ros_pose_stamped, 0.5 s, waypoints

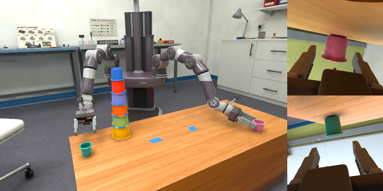R 706 -122 85, 86 35 -37, -38 93 0, 72. L 454 712 45, 33 87 -36, -93 36 0, 78. Base. Camera 1376 258 486, -94 -14 -31, -14 99 -2
right_pose: {position: {x: 0.7055, y: -0.1224, z: 0.0847}, orientation: {x: -0.158, y: 0.811, z: 0.110, w: 0.552}}
right_gripper: {position: 0.0715}
left_pose: {position: {x: 0.4538, y: 0.7124, z: 0.0450}, orientation: {x: -0.468, y: 0.679, z: 0.321, w: 0.465}}
left_gripper: {position: 0.0780}
base: {forward: 0.0000, left: 0.0000, turn_left: 0.000}

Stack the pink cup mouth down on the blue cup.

left_pose: {position: {x: 0.4616, y: 0.7361, z: 0.0255}, orientation: {x: -0.467, y: 0.679, z: 0.319, w: 0.468}}
base: {forward: -0.0001, left: 0.0000, turn_left: 0.000}
